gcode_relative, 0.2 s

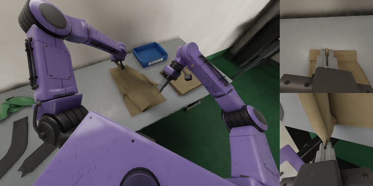R 419 50 994, -57 27 -77, 62 -48 -62, 4. L 569 467 907, 28 53 -80, 69 -69 -22, 7. Base. Head 26 60. Camera 110 29 1436, 45 22 -87, 43 -90 0

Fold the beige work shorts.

T1 G91 G1 X11.4 Y-8.6 Z-21.9 A2.2 B1.5 C-1.2 S0.0
T2 G91 G1 X8.5 Y-4.2 Z-8.5 A0.0 B3.9 C2.1 S4.4
